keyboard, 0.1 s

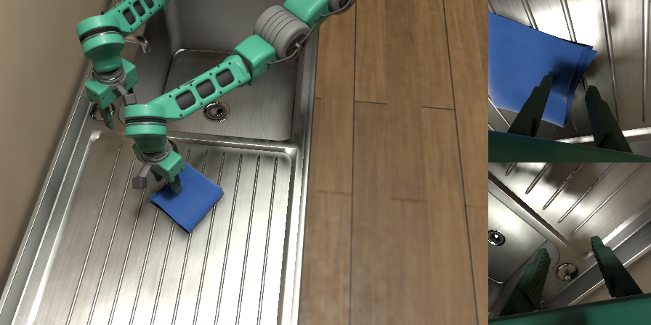R -316 987 737, -5 100 -7, -60 -9 -79, 59. L -205 1083 605, 5 100 -3, -78 6 62, 48. Base. Camera 1113, -2 85 52, 100 2 0

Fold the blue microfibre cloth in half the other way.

L> f4
